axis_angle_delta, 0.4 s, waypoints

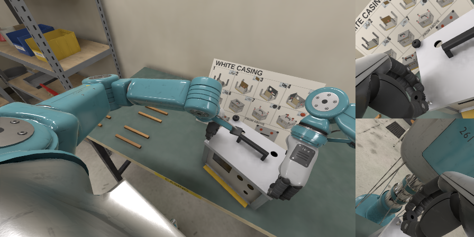R 382 -54 1029, -9 0 -100, -100 1 9, 16, tips 15 31 123, 23 61 125, 6 63 125. L 424 168 1029, -10 -1 -100, -98 -16 10, 15, tips 16 -33 124, 24 -62 124, 6 -65 124. Base. Head 39 47. Camera 106 50 1441, 54 43 -73, 63 -78 0

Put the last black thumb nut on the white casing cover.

right position: 0.0 -0.1 -0.3; rotation: 0.22 0.32 -0.92 0.2; gripper: 0.1; thumb: 0.1 1.8 -0.6; index: -0.1 -0.6 -0.2; middle: 0.0 -1.2 -0.5
left position: -0.1 -0.1 -0.3; rotation: -0.32 0.95 -0.06 0.4; gripper: 0.1; thumb: 0.1 -2.1 -0.8; index: -0.1 0.8 -0.2; middle: 0.0 1.2 -0.5
base: 0.0 0.0 0.0
head: -0.1 0.0
